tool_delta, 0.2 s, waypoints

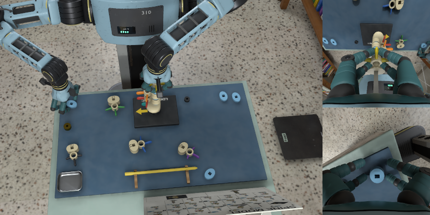R -358 1215 770, 0 100 0, 36 0 93, 39, tips 19 -28 112, 19 28 112, -19 28 112, -19 -28 112. L -9 974 693, -2 98 20, -99 0 -10, 2, tips 19 10 128, 19 -8 128, -19 -16 130, -19 16 130. Base. Camera 1219, 1 85 53, 100 -1 0

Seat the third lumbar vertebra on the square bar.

R500500500500500500501t500500500i500500500m500500500r500499500 L489500452500500502498t500490496i500517491m500525487r500475487 B500500500
